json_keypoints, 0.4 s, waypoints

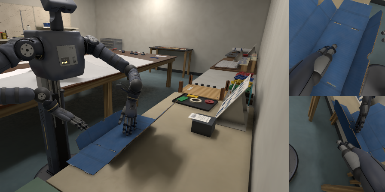R 302 -195 841, -6 -7 -100, 68 72 -10, 30, tips 56 104 75, 26 144 97, 4 154 102, -18 145 96, -40 123 85. L 468 42 847, -58 -2 -82, -67 59 46, 29, tips 55 -104 75, 27 -143 97, 4 -153 102, -18 -143 100, -40 -123 85. Base. Camera 1071 -721 1347, -48 81 -34, 85 52 3
{"right": {"points": [309.2, -186.3, 960.9, 284.7, -213.3, 843.9, 318.8, -177.1, 839.0], "thumb": [55.9, 103.7, 74.6], "index": [26.2, 143.7, 96.6], "middle": [4.3, 153.6, 102.1], "ring": [-18.4, 145.4, 96.4], "little": [-40.0, 122.6, 85.1]}, "left": {"points": [537.6, 44.9, 945.1, 451.8, 56.6, 858.5, 484.6, 27.6, 836.1], "thumb": [55.0, -103.8, 74.7], "index": [26.7, -143.0, 97.3], "middle": [4.4, -152.9, 102.2], "ring": [-18.0, -143.4, 99.6], "little": [-40.1, -123.2, 84.8]}, "base": [0.0, 0.0, 0.000]}

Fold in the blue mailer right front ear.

{"right": {"points": [349.9, -250.7, 957.9, 299.0, -292.6, 854.6, 335.2, -262.6, 836.8], "thumb": [56.2, 103.8, 74.6], "index": [27.1, 143.0, 97.2], "middle": [4.3, 152.7, 101.8], "ring": [-17.9, 144.9, 97.5]}, "left": {"points": [542.6, 45.6, 920.0, 449.0, 60.8, 842.9, 477.5, 35.3, 817.1], "thumb": [55.1, -103.8, 74.7], "index": [26.8, -143.6, 96.7], "middle": [-3.1, -147.2, 107.8], "ring": [-26.0, -140.1, 99.9], "little": [-39.9, -123.4, 84.9]}, "base": [-0.1, 0.0, 0.000]}
